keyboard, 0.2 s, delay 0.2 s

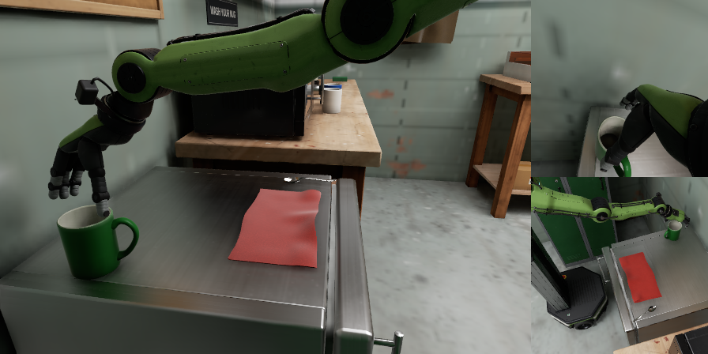R -288 229 488, -16 96 -25, -85 0 53, 96, tips 15 -12 123, 21 106 124, 4 106 125, -13 107 122. Camera 354, -1 37 93, 100 2 0

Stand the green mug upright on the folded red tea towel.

> f4 s1
